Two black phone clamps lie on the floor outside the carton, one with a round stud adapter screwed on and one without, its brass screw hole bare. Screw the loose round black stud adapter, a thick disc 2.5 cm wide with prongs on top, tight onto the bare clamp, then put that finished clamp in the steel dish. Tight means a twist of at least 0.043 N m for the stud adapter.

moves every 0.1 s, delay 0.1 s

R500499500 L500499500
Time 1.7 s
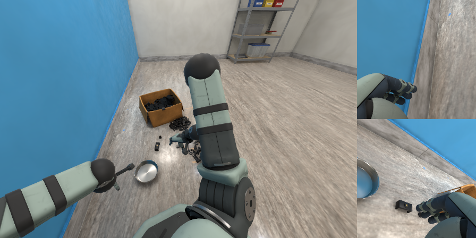C540 R502635351500600500420500560081t513490603i518589604m503589605r489590602e518522325 L430632305500600500580500440081t513510603i518411604m503411605r489410602e425548243 E447540

R500502500 L500502500
R500509499e500510501 L500509499e500510500
R500518499e500519501 L500518499e500519500
R500523499e500524501 L500523499e500524500
R500522500e499524502 L500523500e500523501
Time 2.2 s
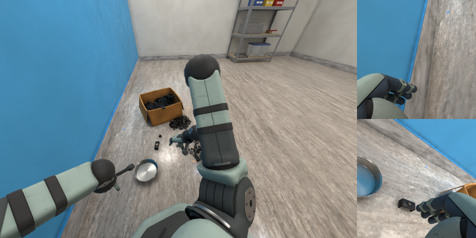C540 R501642353500600500420500560081t513490603i518589604m503589605r489590602e517530328 L428639307500600500580500440081t513510603i518411604m503411605r489410602e423555245 E447540

R500519500e499521500 L500520500e500521500
R500512500e499515497 L500513500e500516499
hold
hold
hold
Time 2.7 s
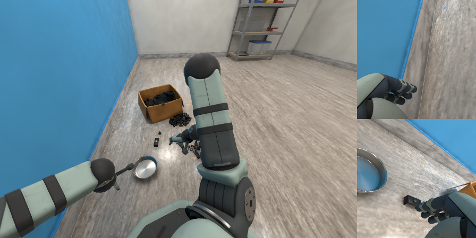C540 R499636351500600500420500560081t513490603i518589604m503589605r489590602e515524325 L426634305500600500580500440081t513510603i518411604m503411605r489410602e422550243 E447540

hold
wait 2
Rr500495501
Ri501500500m501500500r500472498
Ri502500500m502500500r501448478
Rr502453460
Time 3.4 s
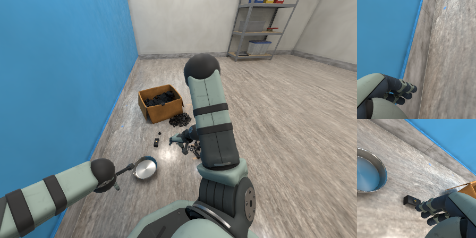C540 R499637351500600500420500560081t513490603i518589604m504589605r489581603e515524325 L426634305500600500580500440081t513510603i518411604m503411605r489410602e422550243 E447540

Rr501474458
Rr500493477
Rr501499492
Rr500500496
R497499503500502500500
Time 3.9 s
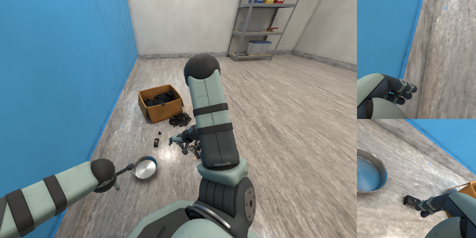C540 R499637351500600500420500560081t513489603i520589604m505589605r491533559e515524325 L426634305500600500580500440081t513510603i518411604m503411605r489410602e422550243 E447540

R491500511500506500500
R484501519500511500500
R479501523501513500500
R477502525501514500500
R476505526500515500500
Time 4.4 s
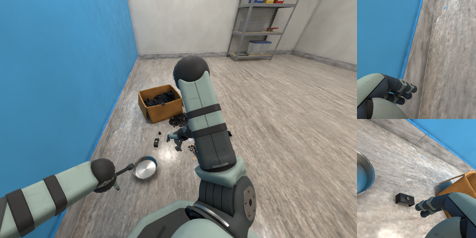C540 R493638358500600500428500570081t513489603i520589604m505589605r491533556e507525324 L426634305500600500580500440081t513510603i518411604m503411605r489410602e422550243 E447540

R475507527500517500500
R474508527500518500500
R474510527501518500500
R474512527501518500500
R474513527501519500500
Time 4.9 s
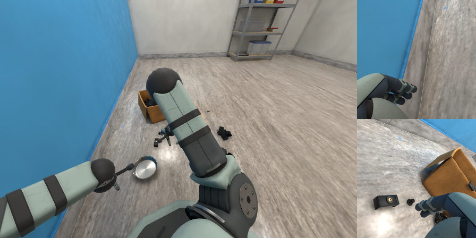C540 R480642372501600499452501588081t513489603i520589604m505589605r491533556e490532320 L427634305500600500580500440081t513510603i518411604m503411605r489410602e422550243 E447540

R474514527501519500500
R476515525501518501500
R477516524500517501500
R479517522500516500500
R481519520501513500500
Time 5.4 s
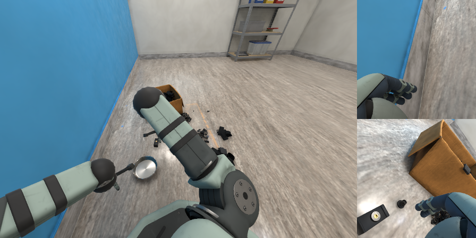C540 R466651387500600499485501599081t513489603i520589604m505589605r491533556e479548321 L427634305500600500580500440081t513510603i518411604m503411605r489410602e422550243 E447540

R484520518501511500500
R486523516500509500500
R489519512500506500500
R494511506501503500500
hold
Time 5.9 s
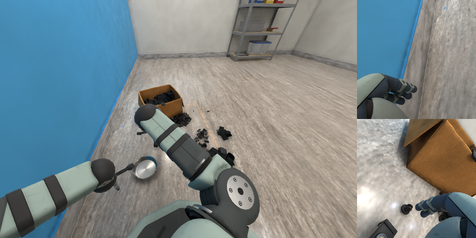C540 R458662395500600499502501600081t513489603i520589604m505589605r491533556e476562324 L427634305500600500580500440081t513510603i518411604m503411605r489410602e422550243 E447540

hold
hold
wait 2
R500497500
hold
hold
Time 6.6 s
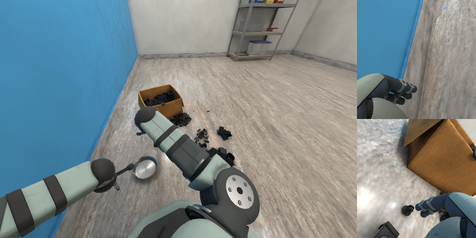C540 R458662395500600500502500600081t513489603i520589604m505589605r491533556e476562324 L427634305500600500580500440081t513510603i518411604m503411605r489410602e422550243 E447540

hold
E507504
E529519
E562539
E593559
E612571
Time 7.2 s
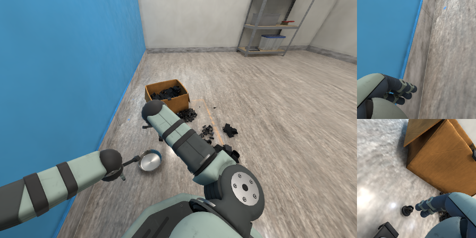C542 R471665399500600500508500600081t513489603i520589604m505589605r491533556e484565327 L434638311500600500576500435081t513510603i518411604m503411605r489410602e425554249 E455545

L500499499 E610570
E588556
E554534
hold
hold
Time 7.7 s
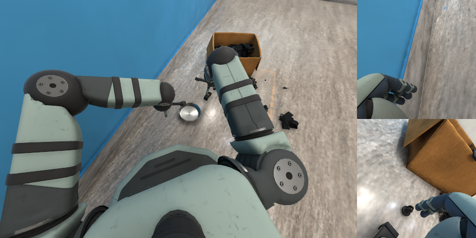C562 R552659398500600500556500583081t513489603i520589604m505589605r491533556e529559329 L477631340500600500535500406081t513510603i518411604m503411605r489410602e439547290 E482562

hold
hold
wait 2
R500506499
R499514499
R499521499
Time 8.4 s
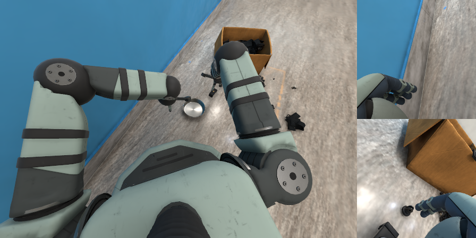C562 R565656397500600500560500580081t513489603i520589604m505589605r491533556e538557330 L486627343500600500530500405081t513510603i518411604m503411605r489410602e446543296 E483563

R499523500
R499524500
R499523500500501500500
R500520500
R500517500
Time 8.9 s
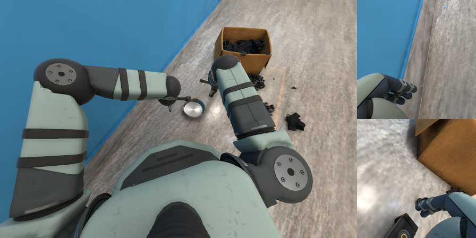C562 R564668398500600500561500579081t513489603i520589604m505589605r491533556e538568331 L486627343500600500530500405081t513510603i518411604m503411605r489410602e446543296 E483563

R500510500
hold
hold
hold
Rt500502501i500496501m500498500
Rt500505501i500492501m500495500
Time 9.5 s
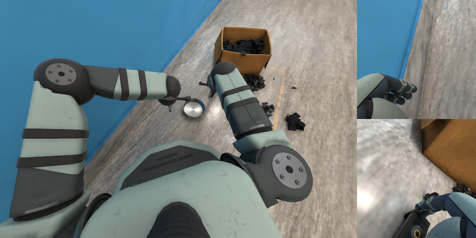C562 R564672398500600500561500579081t513489603i520589604m505589605r491533556e539571331 L486627343500600500530500405081t513510603i518411604m503411605r489410602e446543296 E483563

Rt500504501m500495500
Rt500504501i500495500m500495500
Rt500506500i500495500m500495500
Ri500495500m500495500
Rt500504500i500495500m500495500
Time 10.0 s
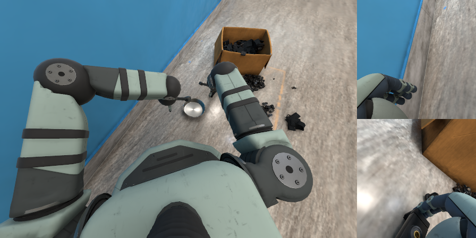C562 R564672398500600500561500579068t513498605i520578605m505581605r491533556e539571331 L486627343500600500530500405081t513510603i518411604m503411605r489410602e446543296 E483563

Rt500499500i501500500m500495500
Ri500501500m500495500
Rm500495500
Rt500501500m501500500
Rt500508501i500497500m500498500r500500499
Rt500514501i500494500m500496499r500500497
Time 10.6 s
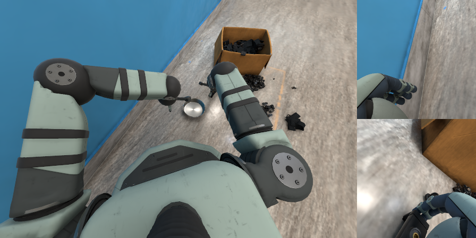C562 R564672398500600500561500579067t513497604i520578605m506576605r491533556e539571331 L486627343500600500530500405081t513510603i518411604m503411605r489410602e446543296 E483563

Rt500516501i500492500m500493499
Rm500492500 Li499500500m500506500r500501500
Rt501515500i499492500m500491499r500500498 Li498500500m500528495r500517501
Rr500500498 Li496500500m501547477r501544490
Rr500500498 Li496500500m502543464r502553464
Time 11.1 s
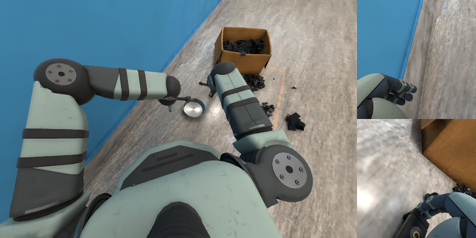C562 R564672398500600500561500579063t513500605i520576605m506576605r491533553e539571331 L486627343500600500530500405081t513510603i517411604m503420605r489414603e446543296 E483563

Rr500500498 Lm503524467r502537457
Lr501513466
Rt500515501r500501498 Lm500502493
Lm500501495r500499494
Lm500500496
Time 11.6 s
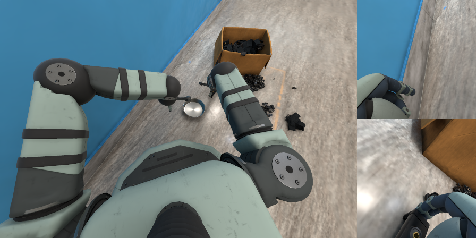C562 R564672398500600500561500579063t513499605i519575605m506575605r491534549e539571331 L486627343500600500530500405060t513511603i513412604m505464566r491467557e446543296 E483563

Rr500501498 L501500500
L502504500500501499500
L503509500500502497500e499504501
L504514501500503496500
L507518501500505495500e499506502
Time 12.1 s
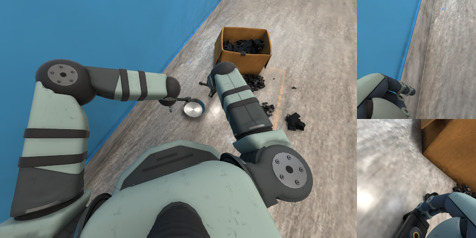C562 R564672398500600500561500579063t513499605i519575605m506575605r491535547e539571331 L487629343502600500528499404060t513511603i513412604m505463562r491466556e445544296 E483563

L508523501500506494500e500506502
L509526500501506493500e500507503
L509528498501506491500e498510503
L509529497501506490500e497511503
L508531495501506489500e497513503
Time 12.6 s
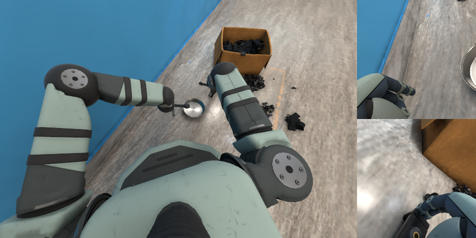C562 R564673398500600500561500579063t513499605i519575605m506575605r491535547e539571331 L492643343515599499518497402060t513511603i513412604m505463562r491466556e445549297 E483563

L507530493501506488500e497513503
R500499499 L505529491501506487500e496513503
L503526491501505486500e496514503
L501522490501503486500e496514503
L498520488502502485500e496515502
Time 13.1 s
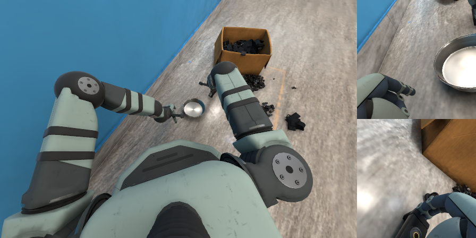C562 R564672397500600500561500579063t513499605i519575605m506575605r491535547e539571331 L496658340536593498507496400060t513511603i513412604m505463562r491466556e444555299 E483563

L495515488502501485500e496514502
L493512488502500486500e496514502
L490506490502499486500e496513501
L488504489502498486500e496514501
L486500491502496487500e496512501
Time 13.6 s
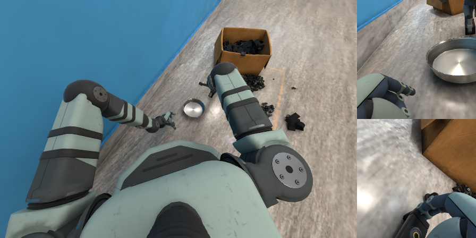C562 R564673398500600500561500579063t513499605i519575605m506575605r491535547e539572331 L493664334556583501506497400060t513511603i513412604m505463562r491466556e442561299 E483563

Ri501493501m499493500r500501499 L485497493502496488500e497511501
L484496494502495489500e497512500
L484494495502495490500e497510500
L484493496502495492500e498508500
L486492497502496493500e498507500
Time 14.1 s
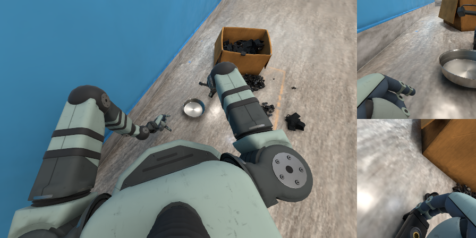C562 R564672398500600500561500579063t513500605i520575606m505575605r491536546e539571331 L486662331571570508513499401060t513511603i513412604m505463562r491466556e441565300 E483563

L488494498502496494500e498507500
L490495499502497495500
L492496499501498497500e499504500
L495498499
hold
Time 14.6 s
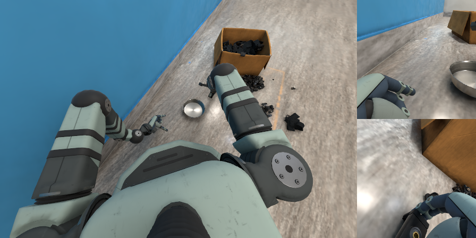C562 R564674398500600500561500579063t513500605i521575606m505575605r491536546e539572331 L480661330576563515519500402060t513511603i513412604m505463562r491466556e440569300 E483563

hold
hold
R500486499500497500500
R500473498500494500500
R499468498501492500500
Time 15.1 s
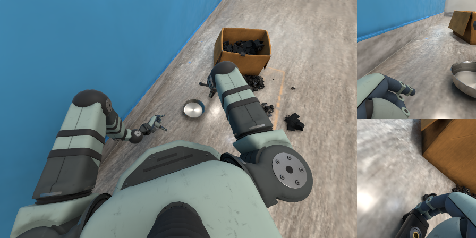C562 R564669397500600500558500582063t513500605i521575606m505575605r491536546e539567331 L480660330576563515519500402060t513511603i513412604m505463562r491466556e440569299 E483563

R499475496500491500500
R498479494500489500500
R496482492500488500500
R494484489500487500500
R492485487500486500500
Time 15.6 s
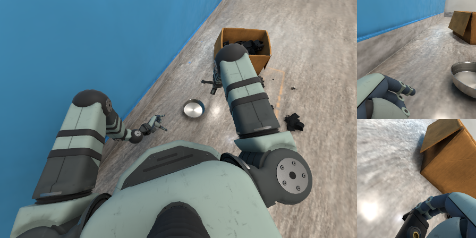C562 R562658394500600500540500592063t513500605i521575606m505575605r491536546e539554330 L480661330576563515519500402060t513511603i513412604m505463562r491466556e440569300 E483563

R490486485500486500500
R489488484500485500500
R487491483500485500500
R487494483500484500500i499493500
R486497484500484500500
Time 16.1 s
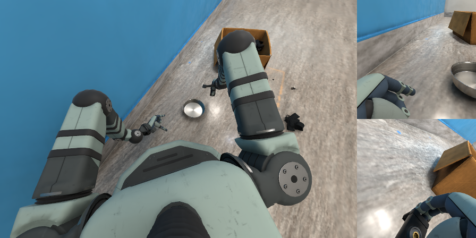C562 R557653385500600500514499599063t513500605i520575606m505575605r491536546e537546327 L480661330576563515519500402060t513511603i513412604m505463562r491466556e440569300 E483563

R486499485499484500500
R486499485499483500500
R486499484500483501500
R486499483500483501500
R485499483500483500500
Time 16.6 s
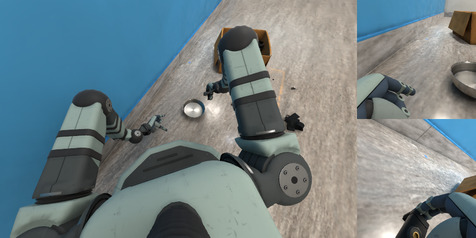C562 R550653378500600500487500599063t513500605i520575606m505575605r491536546e537544327 L480661330576563515519500402060t513511603i513412604m505463562r491466556e440569300 E483563

R484499483500482500500
R484499483500482500500e497503500
R484500483500482500500
R483500483500481500500
R483500483500481500500
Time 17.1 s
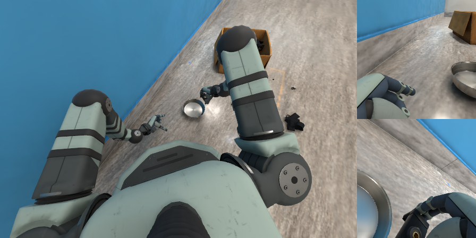C562 R541653368500600500453500588063t513500605i520575606m505575605r491536546e536544327 L480660330576563515519500402060t513511603i513412604m505463562r491466556e440569300 E483563

R482499483500482500500
R481499483500482500500
R481499483499482501500
R482500482499482501500
R482500482500482500500
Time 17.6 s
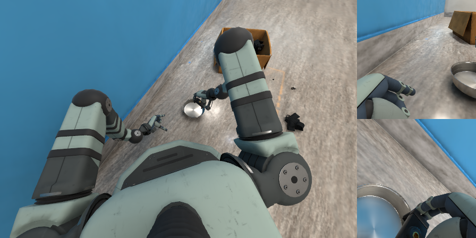C562 R531653359500600500427500568063t513500605i520575606m505575605r491536546e534545327 L480660330576563515519500402060t513511603i513412604m505463562r491466556e440569300 E483563

R481500483500482500500
R481500484500482500500
R482500484500482500500
R482500484500483500500
R482500485500483500500
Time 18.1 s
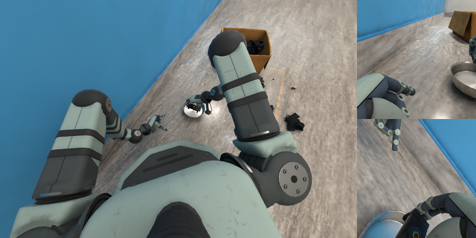C562 R522654351500600500409500541063t513500605i520575606m505575605r491536546e530546326 L480660330576563515519500402060t513511603i513412604m505463562r491466556e440569300 E483563

R483500485500483500500
R483500485500484500500
R483500486500485500500e486505497
R482500486500485500500
R483501486500485500500
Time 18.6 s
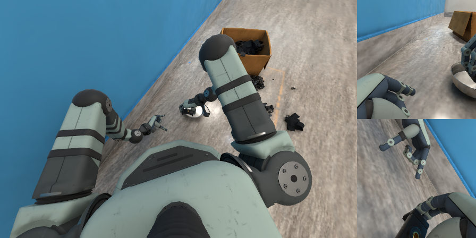C562 R513654343500600500401500513063t513500605i520575606m505575605r491536546e524548324 L480660330576563515519500402060t513511603i513412604m505463562r491466556e440569300 E483563

R482505485499485501500
R482510485500486500500
R482516486500486500500
R484521487500486500500
R489524491500488500500
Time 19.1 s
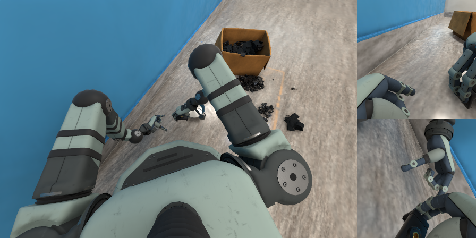C562 R504661336500600500401500487063t513500605i520575606m505575605r491536546e518555323 L480661330576563515519500402060t513511603i513412604m505463562r491466556e440569300 E483563

R494524494500492500500
R497522497
R499519499
R501515500
R501511500501500500500
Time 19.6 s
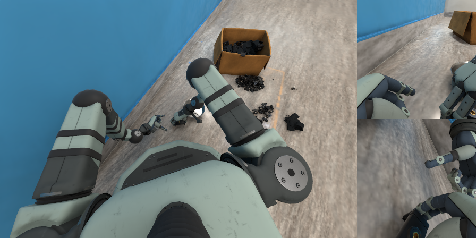C562 R502671334500600499402500480063t513500605i520575606m505575605r491536546e518563324 L480661330576563515519500402060t513511603i513412604m505463562r491466556e440569300 E483563

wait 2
R500499500
hold
Ri499493500m501492499
hold
R500500500
hold
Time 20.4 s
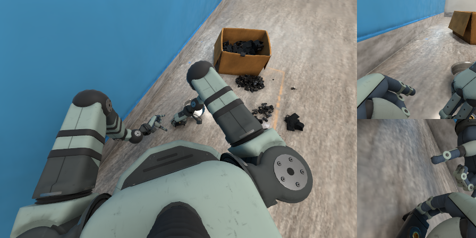C562 R502674334500600500402500480063t513500605i520575606m506575605r491536546e518566325 L480661330576563515519500402060t513511603i513412604m505463562r491466556e440569300 E483563

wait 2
Rt500507501i500497500m500496500
Rt500499500i500499500m500499500
Ri500501500m500501500
hold
Rt500500501i500502500m500501500
Rt500499500m500502500
Rt500496499i500505500m500505500
